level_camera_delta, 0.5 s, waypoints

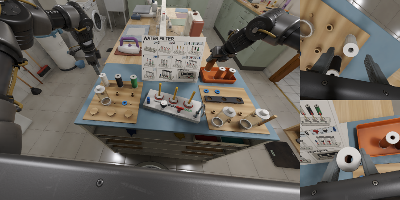R 379 382 588, -2 82 57, 100 1 3, 40. L -325 429 560, 0 100 0, -27 0 96, 66. Camera 1462, 0 80 60, 100 0 0

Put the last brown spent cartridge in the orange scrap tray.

R562548537501531500460 L500500500
